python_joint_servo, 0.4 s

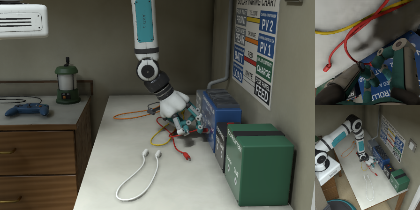R joints 7 67 109 20 -31 -2, 595 -110 43, 52 -24 -82, 74 -35 57, 38, tips 0 28 100, 26 -8 108, 16 22 147, -16 22 146, -25 -8 109. Torso joints 880. Base. Camera -28 -1052 456, 45 85 -28, 89 -46 0
arm.servo_j([0.123, 1.165, 1.907, 0.343, -0.544, -0.032])
arm.gripper.move(0.038)
arm.move_thumb(0.000, 0.028, 0.100)
arm.move_index(0.026, -0.008, 0.108)
arm.move_middle(0.016, 0.022, 0.147)
arm.move_ring(-0.016, 0.022, 0.146)
arm.move_little(-0.025, -0.008, 0.109)
torso.move(0.880)
base.move(0.000, 0.000, 0.000)

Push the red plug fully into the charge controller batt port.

arm.gripper.move(0.022)
arm.move_middle(0.008, 0.011, 0.147)
arm.move_ring(-0.008, 0.011, 0.148)
